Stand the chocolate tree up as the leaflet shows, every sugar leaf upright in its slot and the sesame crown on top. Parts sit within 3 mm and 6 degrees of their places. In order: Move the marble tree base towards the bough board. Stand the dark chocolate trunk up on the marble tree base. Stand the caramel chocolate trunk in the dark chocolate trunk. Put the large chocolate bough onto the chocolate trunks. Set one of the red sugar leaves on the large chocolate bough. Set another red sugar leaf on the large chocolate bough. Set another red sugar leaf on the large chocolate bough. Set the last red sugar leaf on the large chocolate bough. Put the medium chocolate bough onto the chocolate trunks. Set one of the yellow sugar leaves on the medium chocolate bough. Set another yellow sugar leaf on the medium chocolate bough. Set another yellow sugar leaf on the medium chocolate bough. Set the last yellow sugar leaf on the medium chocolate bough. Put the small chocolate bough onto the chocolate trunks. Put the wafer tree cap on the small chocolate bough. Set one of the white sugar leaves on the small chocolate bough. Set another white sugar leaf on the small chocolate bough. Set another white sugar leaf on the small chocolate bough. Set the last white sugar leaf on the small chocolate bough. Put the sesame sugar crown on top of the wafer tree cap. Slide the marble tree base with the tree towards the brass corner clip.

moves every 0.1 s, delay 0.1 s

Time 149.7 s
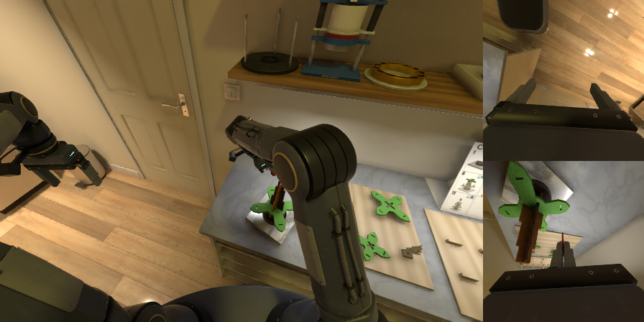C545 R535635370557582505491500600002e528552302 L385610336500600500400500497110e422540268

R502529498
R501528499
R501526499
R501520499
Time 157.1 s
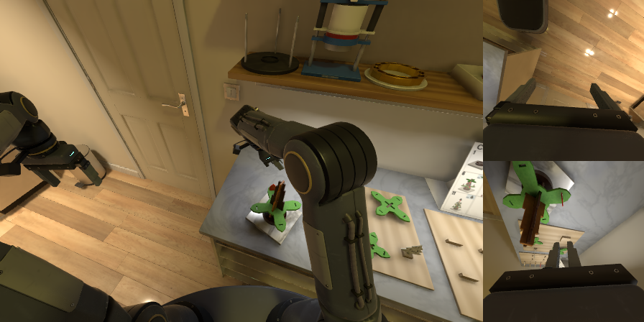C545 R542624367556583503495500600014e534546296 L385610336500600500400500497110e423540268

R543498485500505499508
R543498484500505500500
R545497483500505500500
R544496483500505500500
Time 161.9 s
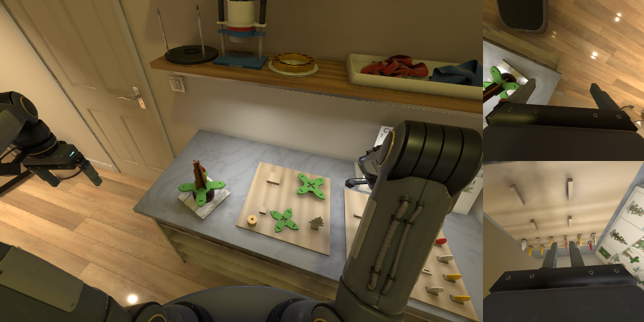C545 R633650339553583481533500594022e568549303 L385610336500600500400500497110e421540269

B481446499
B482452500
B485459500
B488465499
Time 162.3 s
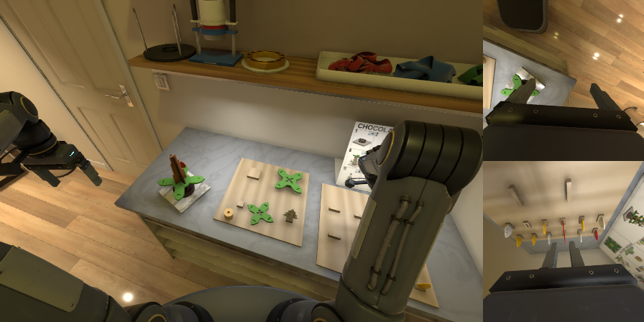C545 R633650339553583481533500594022e568549303 L385610336500600500400499497110e421540269

B491474499
B493483500
B496491500
hold
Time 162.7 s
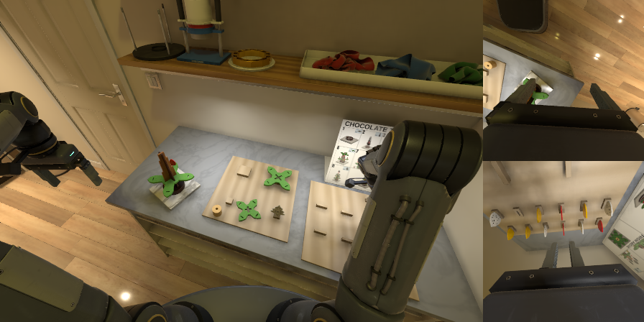C545 R632651339553583481533500594022e568549303 L384610336499600500400499497110e421540269

hold
hold
R500504499
R501509499
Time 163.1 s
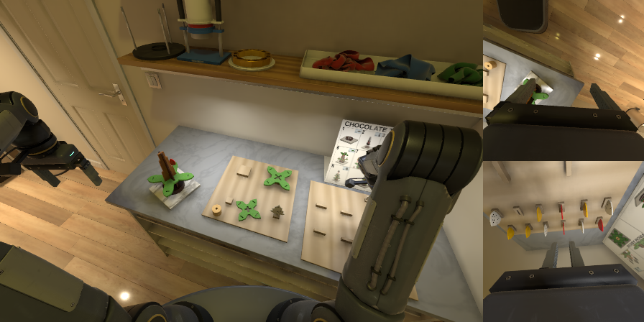C545 R633651339553582481533500594022e569549303 L385610336500600500400500497110e422540268

R501516499
R501520500
R501523500
R500522500500500500500
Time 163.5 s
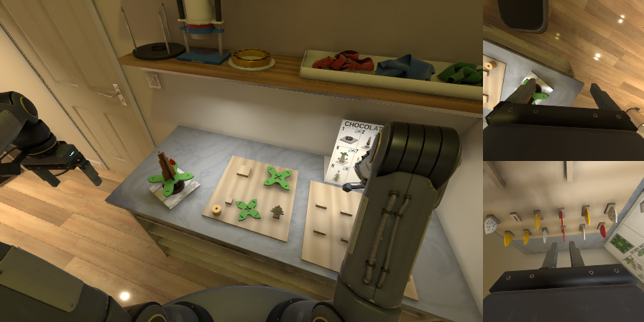C545 R633659339553582481533500594022e569553309 L385610336500600500400500497110e422540268

R500517500
R500510500
R500504499
hold
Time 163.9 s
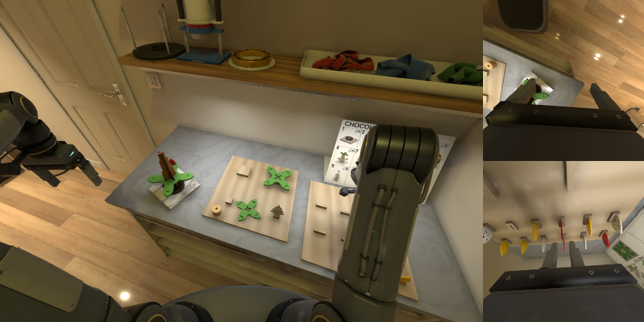C545 R633664340553582481533500594022e568557312 L385610336500600500400500497110e422540268

hold
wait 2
R500500499
R500502499
R500504499
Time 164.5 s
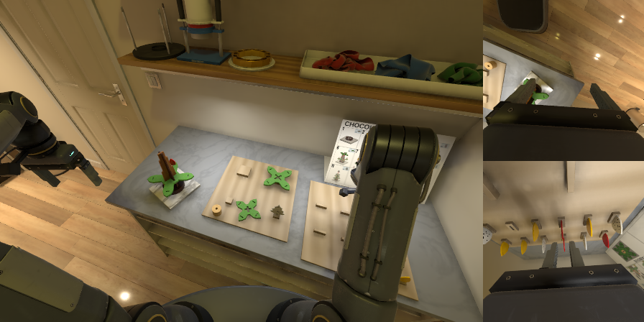C545 R633665340553582481533500594022e568557312 L385610336500600500400500497110e422540268

R500505499
R500505499
R500506498
R500506498500500499500
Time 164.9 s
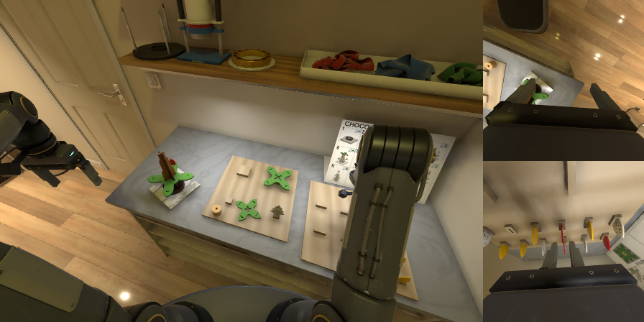C545 R633667339553582481533500594022e568558314 L385610336500600500400500497110e422540268

R500505499
R500505499500500500500
R500505499
R500505499
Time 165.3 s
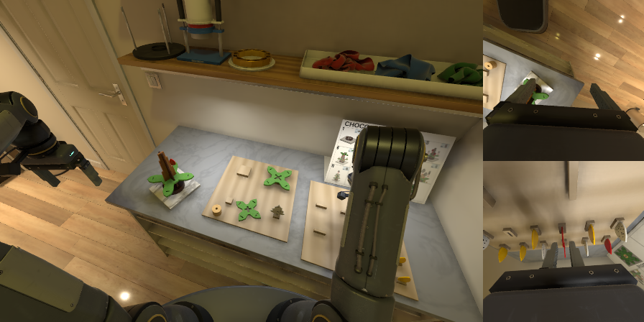C545 R633670339554582481533500594022e568560316 L385610336500600500400500497110e422540268

R500505499
R500506499
R500506499
R500505499
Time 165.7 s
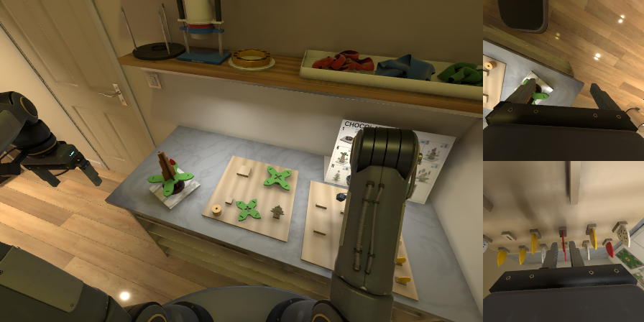C545 R633672339554582481533500594022e568562318 L385610336500600500400500497110e422540268

R500504499
R501503499
hold
hold
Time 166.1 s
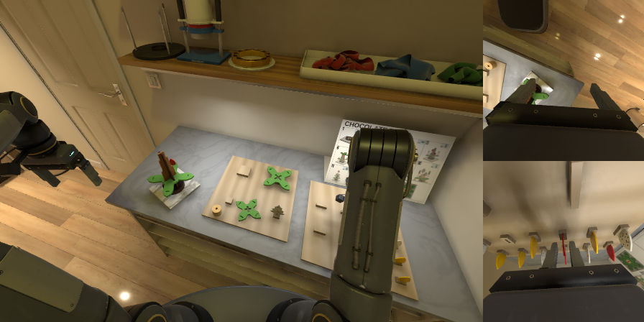C545 R633674339554582481533500594022e568563319 L385610336500600500400500497110e422540268

hold
hold
R500499499
hold
R501499499
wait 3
R500500499500500500497
R500500499500500500508
hold
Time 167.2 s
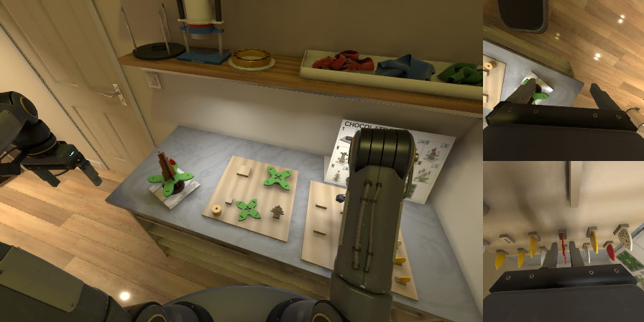C545 R634674339554582481533500594022e568563318 L385610336500600500400500497110e422540268

hold
R500499499500500500497
hold
hold
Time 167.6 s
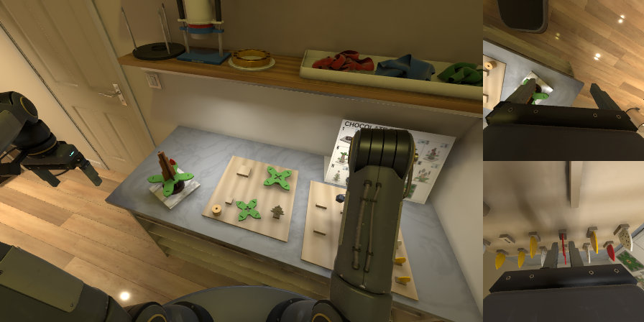C545 R633674339554582481533501594020e568563318 L385610336500600500400500497110e422540268

R500499500500500500508
R500500500500500500497
R500500499
hold
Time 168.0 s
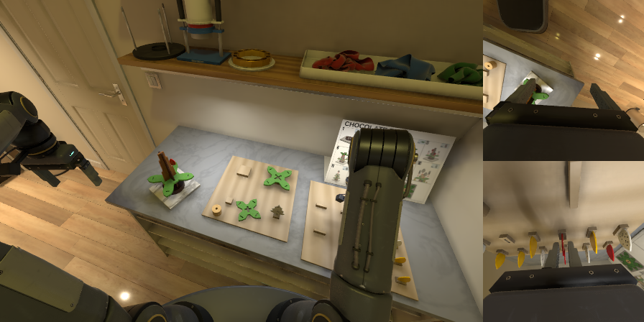C545 R633674339554582481533501594018e568563319 L385610336500600500400500497110e422540268

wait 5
R500499499500500500497
R500499499500500500496
R500500499500500500508
R500500499500500500497
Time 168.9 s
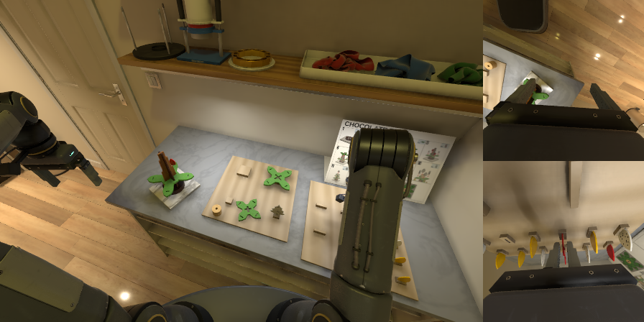C545 R633674339554582481533501594008e568563319 L385610336500600500400500497110e422540268

hold
hold
hold
R501499499501500500497
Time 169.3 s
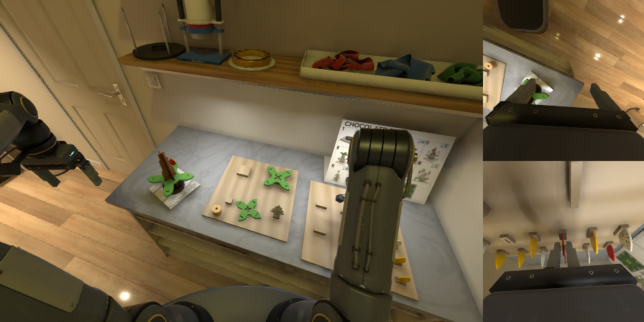C545 R633674339554582481533501594003e568563319 L385610336500600500400500497110e422540268

R501499499501500500497
R500499499500500500500
R500500499500500500497
hold
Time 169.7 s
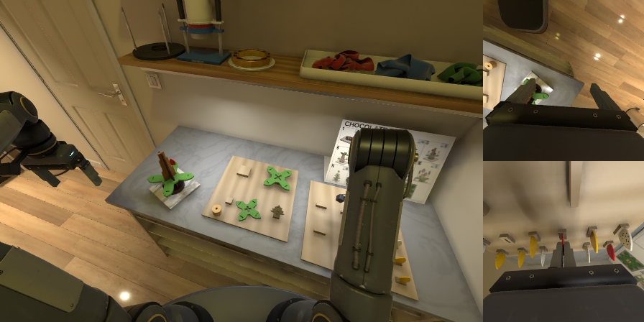C545 R634674339554582481533500594002e568563318 L385610336500600500400500497110e422540268

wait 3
R500500499
hold
hold
R500499499
R500498499
R500496500
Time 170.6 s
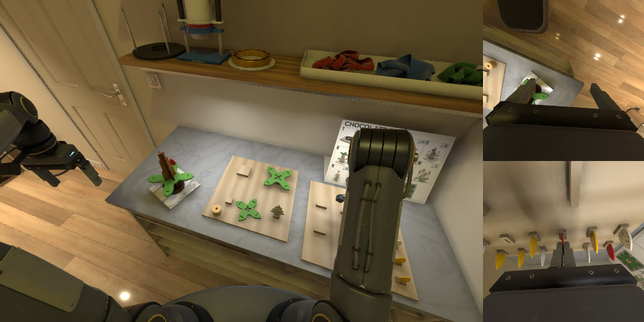C545 R633673339554582481533500594002e568562318 L385610336500600500400500497110e422540268

R500494500
R500493500
R500493499
R501494499
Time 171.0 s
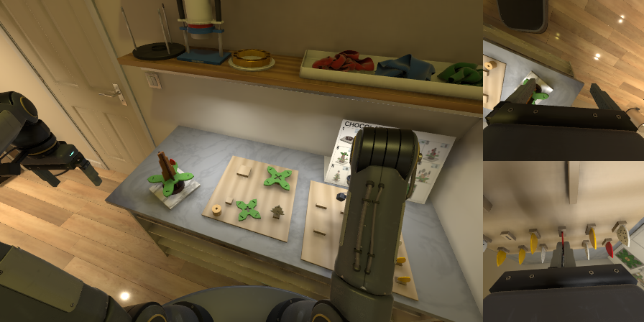C545 R633671339554582481533500594002e568561317 L385610336500600500400500497110e422540268

R501494499
R501494499
R500494499
R500495499
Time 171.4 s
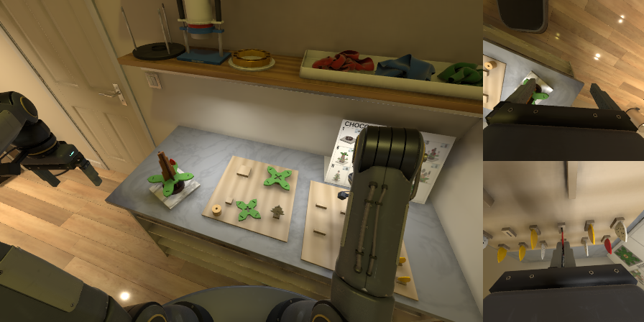C545 R634669339554582481533500594002e568559315 L385610336500600500400500497110e422540268

R500495499
hold
hold
hold
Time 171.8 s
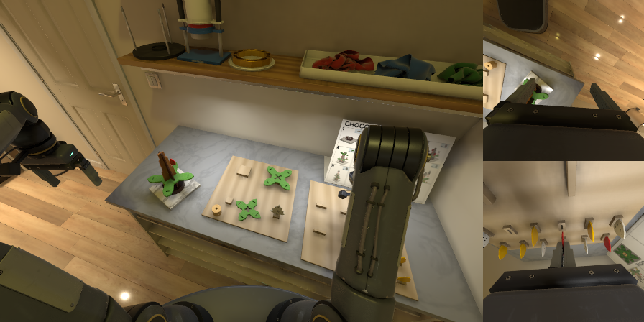C545 R634668339554582481533500594002e568559315 L385610336500600500400500497110e422540268

R495496500500497500500
R489492501500493500500
R480487502500488500500
R474484504500485500500e487481481
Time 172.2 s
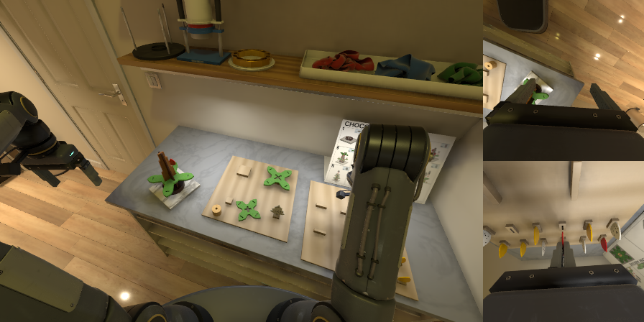C545 R629665340556582486524500597002e564555311 L385610336500600500400500497110e422540268

R471483505500483500500
R471482505500483500500
R471482505500483500500
R470481506500483500500
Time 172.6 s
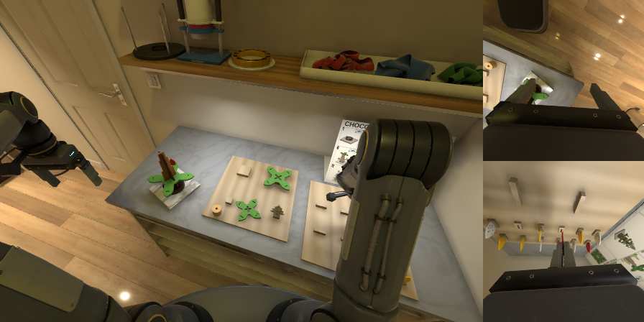C545 R618658342557582499502500600002e560549304 L385610336500600500400500497110e422540268

R471481506500484500500
R470481507500483500500
R467483506500484500500
R463484506500485500500
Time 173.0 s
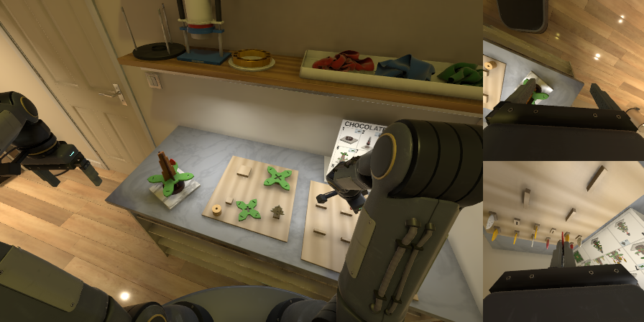C545 R603649346555582515474500597002e557540290 L385610336500600500400500497110e422540268

R459484505500485500500
R457485505500485500500
R456487507500486500500
R456488508500486500500
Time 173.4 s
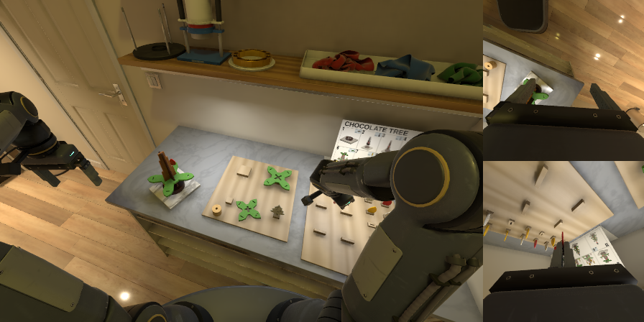C545 R585643349551582527454500589002e557537281 L385610336500600500400500497110e422540269

R454487507500486500500
R453487506500486501500
R454487506500486501500
R456488507500485500500
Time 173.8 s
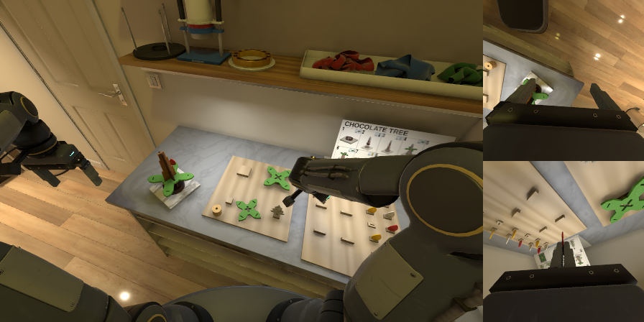C545 R565638352544582537436500577002e556536276 L385610336500600500400500497110e422540269

R456489507500485500500
R455489507500486500500
R454487506500486500500
R455487505500485500500
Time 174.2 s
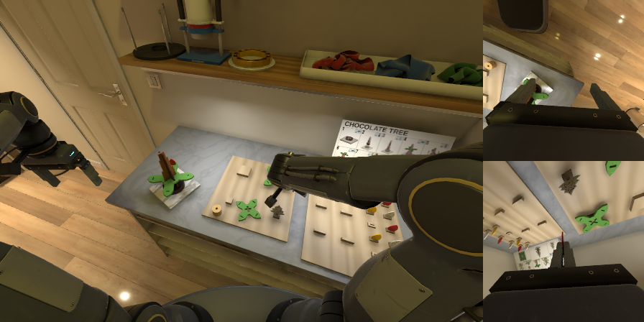C545 R546633355536582545421501562002e553535275 L385610336500600500400500497110e422540268

R456487505500485500500
R457487504500486501500
R457487505500486501500
R458487506500486500500
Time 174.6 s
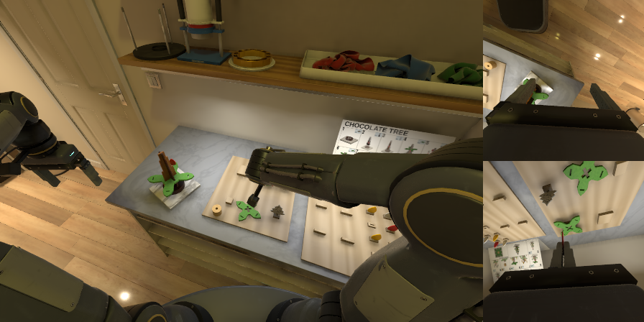C545 R526627357525582551410500543002e551535275 L385610336500600500400500497110e422540268

R457487506500485500500
R456487506500485501500
R456487505500486501500
R455486505500486500500
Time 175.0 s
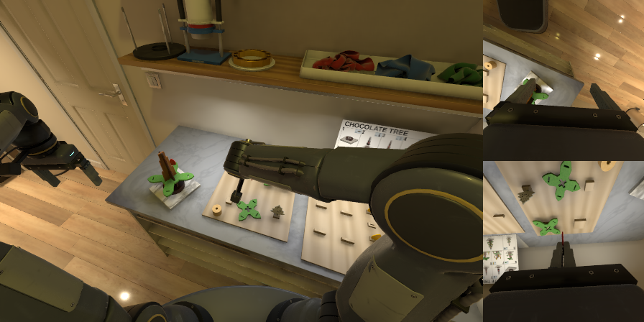C545 R510623360515582555403500526002e547536276 L385610336500600500400500497110e422540268

R456487505500485500500
R457487505501485501500
R457487505501485501500
R457487504500486500500
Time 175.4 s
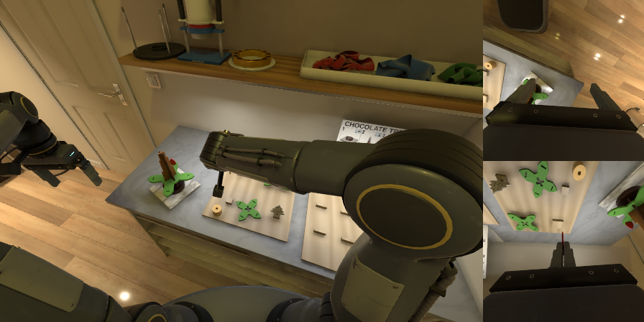C545 R488617362501582557400500502002e541538280 L385610336500600500400500497110e422540268

R467490503500490500500
R480493502500494500500
R492496501500497501500
hold
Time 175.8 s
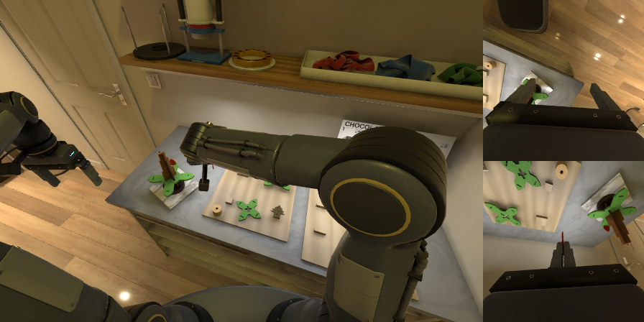C545 R478614364496582557400501491002e538539283 L385610336500600500400500497110e423540268

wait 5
R502499499
hold
hold
hold
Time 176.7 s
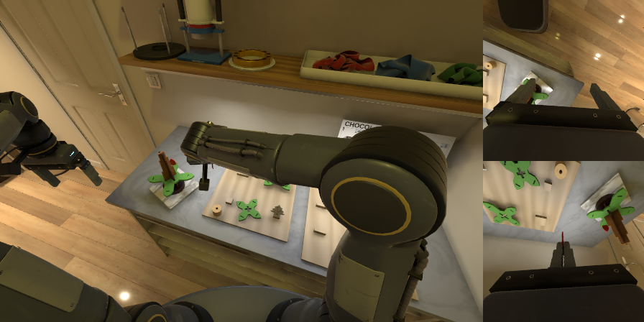C545 R478614364495582557400500491002e538539283 L385610336500600500400500497110e422540268

B501502500
B504510500
B508521500
B511533500
B515543500
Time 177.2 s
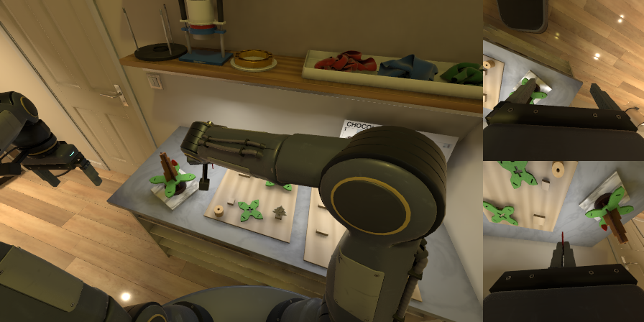C545 R478614364495582557400500491002e534539284 L384610337499600500400499497110e419540269

B518550500
B521557499
B522560499
B523562500
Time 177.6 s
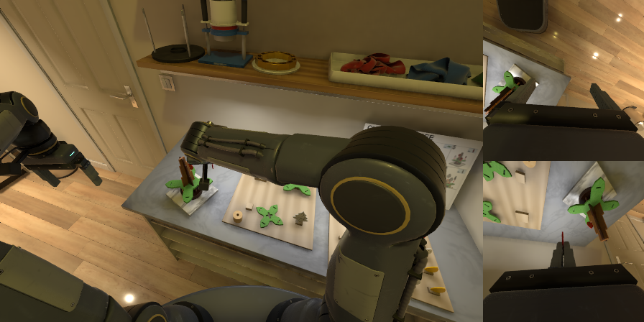C545 R478614364495582557400500491002e534539284 L385610337500600500400500497110e418540270

B522561500
B521559500
R502499498 B519553500
B517546500
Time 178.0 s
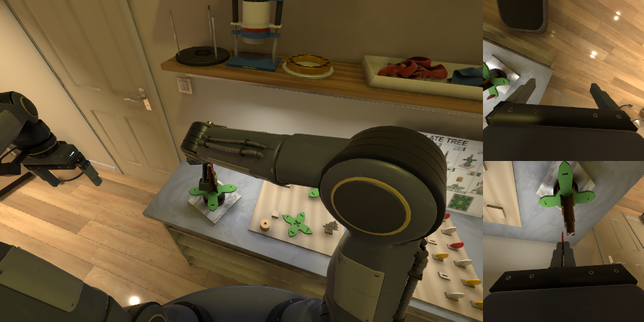C545 R478614364495582557400500491002e536539284 L385610336500600500400500497110e420540269

B514538499
B510529499
B506518500
hold
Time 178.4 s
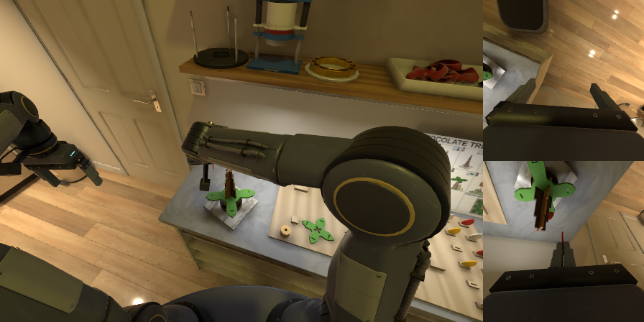C545 R479614363495582557400500491002e539539282 L386610336500600500400500497110e423540268

R502499499501499500500
hold
R500500499500500500500
hold
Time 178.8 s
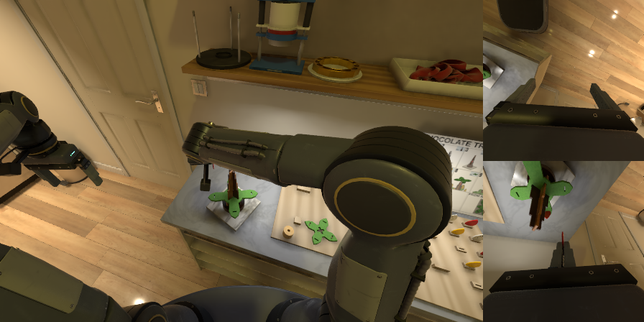C545 R478614364495582557400500490002e538539283 L385610336500600500400500497110e422540268

hold
hold
R501505499
R499512499 L501499499
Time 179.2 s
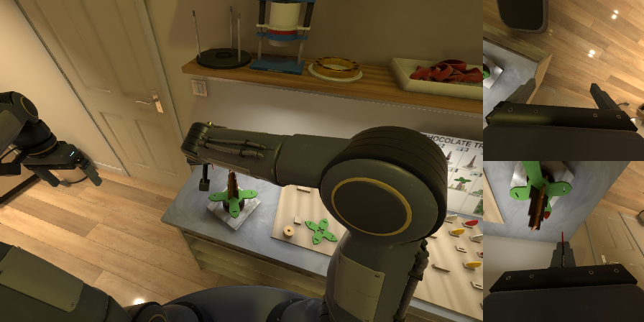C545 R478614364495582557400500491002e538539283 L385610336500600500400500497110e422540268

R498521498
R497526497
R497530496500499500500
R497530497
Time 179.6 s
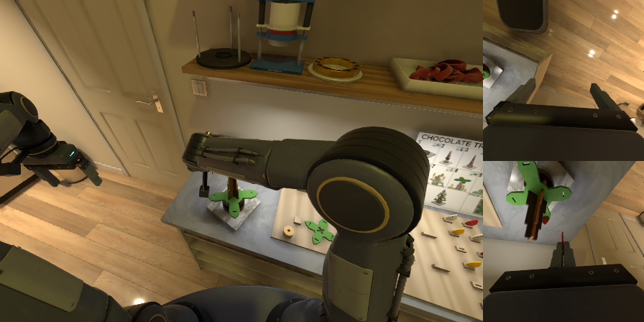C545 R477624363495582557400500491002e533541285 L385610336500600500400500497110e422540268

R497530497
R497529497
R498528497
R499529498
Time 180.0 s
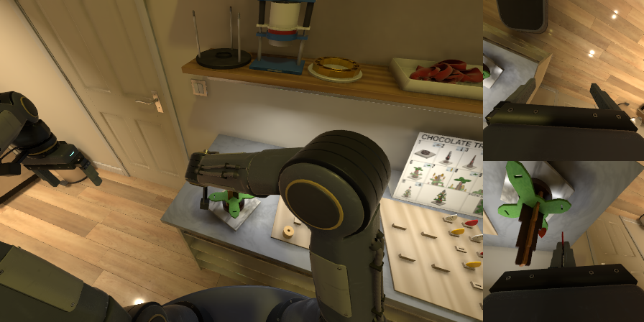C545 R475637362495582557401501490002e525544286 L385610336500600500400500497110e422540268

R500530499
R501529500
R502522499
R502514498
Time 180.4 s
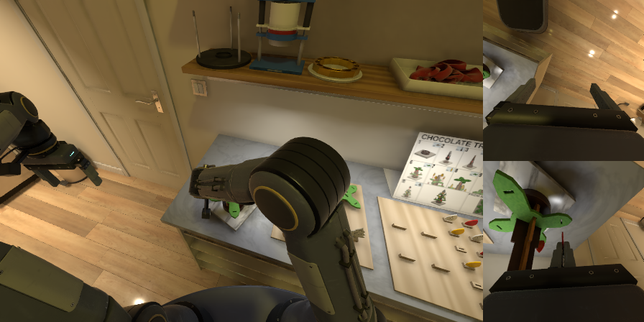C545 R475648363495582557401501490002e519547288 L385610336500600500400500497110e422540268

hold
R501501499
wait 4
R500499500
hold
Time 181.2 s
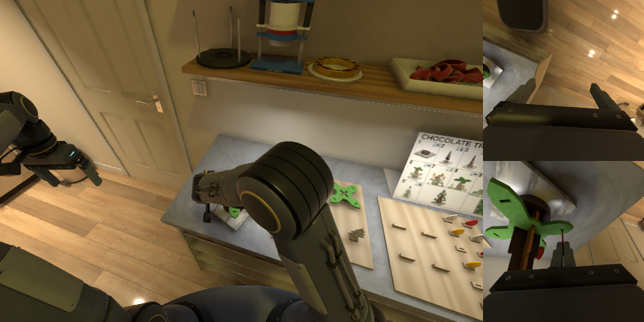C545 R475652362495582557401501490002e516549288 L385610336500600500400500497110e422540268

hold
hold
R502500499
R502501499
R502502499
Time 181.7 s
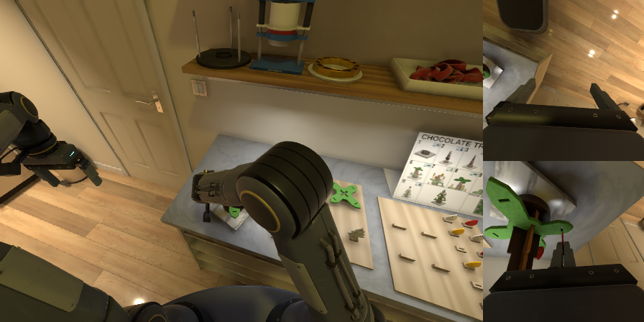C545 R475653363495582557401500490002e516549288 L385610336500600500400500497110e422540268

R501502498
R502502499
R502502499
hold
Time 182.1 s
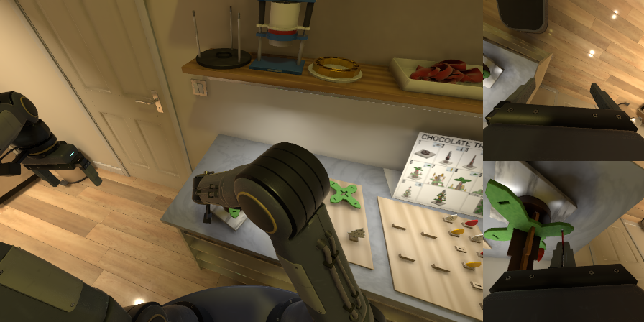C545 R475654363495582557401501490002e515549288 L385610336500600500400500497110e422540268

R501501499
R501500499
hold
hold
hold
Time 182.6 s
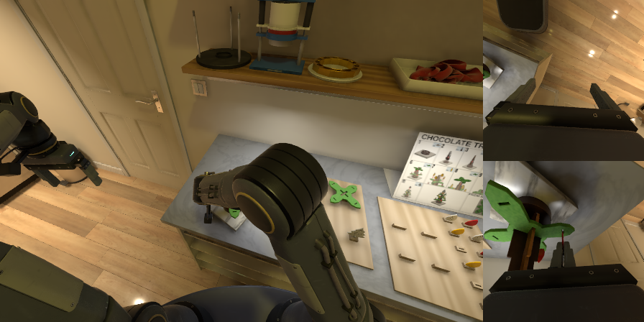C545 R475654362495582557401501490002e515550288 L385610336500600500400500497110e422540268

R501500498
hold
R501501498
hold
R501501499
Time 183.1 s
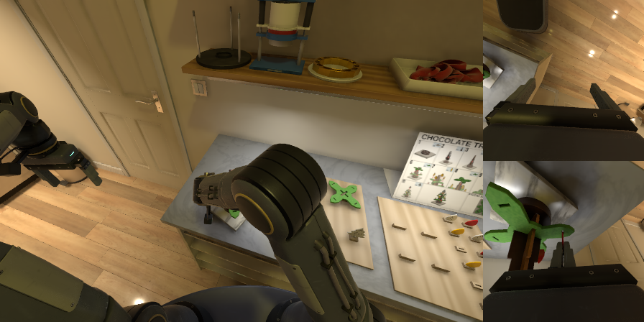C545 R475655362495582557401500490002e514550288 L385610336500600500400500497110e422540268

R501502499
hold
R501501499
R501502499
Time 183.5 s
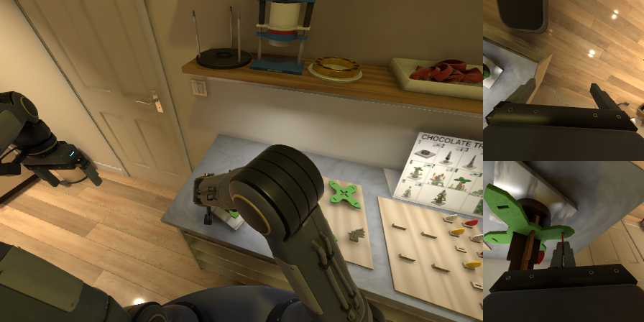C545 R475656362495582557401500490002e514550288 L385610336500600500400500497110e422540268

R501502499
R501501499
R501501499
R501501499
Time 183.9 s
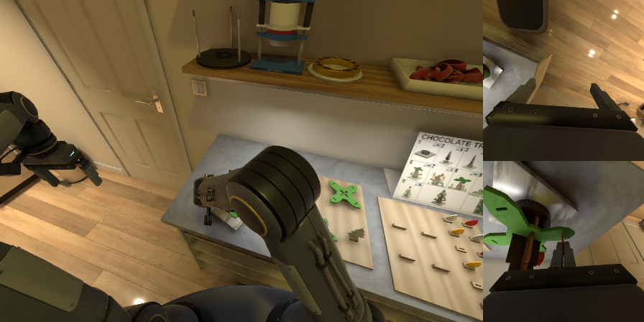C545 R475657362495582557401501490002e513551288 L385610336500600500400500497110e422540268

R501501499
R501501499
hold
hold
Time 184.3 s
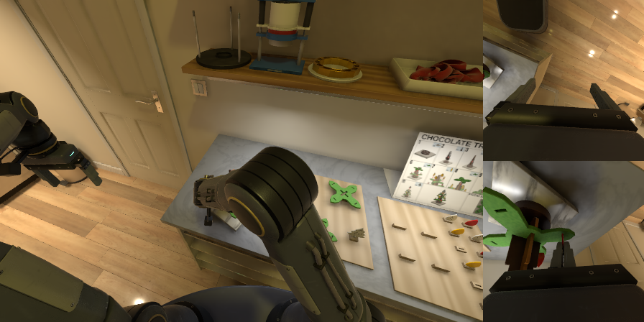C545 R475657362495582557401501490002e512551288 L385610336500600500400500497110e422540268

R501499499500500500512
hold
hold
hold
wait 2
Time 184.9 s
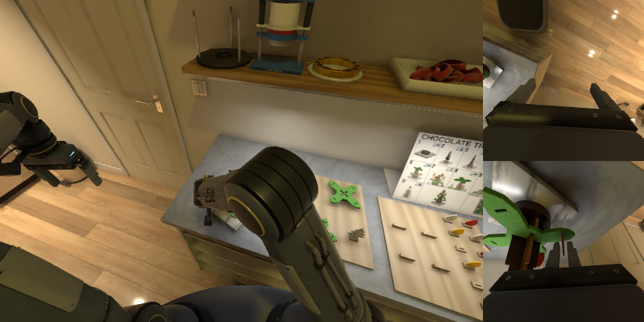C545 R475657362495582557401501490014e512551288 L385610336500600500400500497110e422540268

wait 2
R501491498
R501480498
R501467499
R501459501
